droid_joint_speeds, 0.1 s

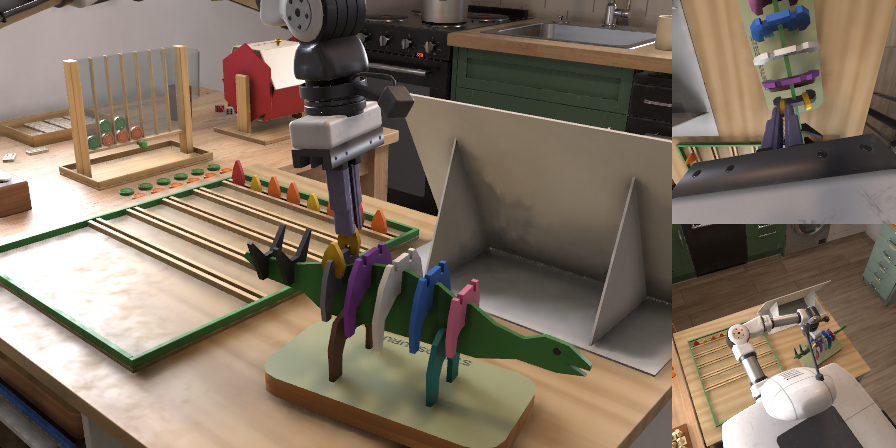R joints -6 106 94 107 77 74 -16, 562 -388 185, 1 -13 -99, -99 -10 0, 5. Torso joints 650. Base. Camera -56 -838 487, 74 56 -37, 60 -80 0

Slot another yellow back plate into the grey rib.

[0.01, -0.03, 0.04, 0.01, 0.04, -0.03, -0.02, 1.00, 0.000, 0.000, 0.000, 0.00]
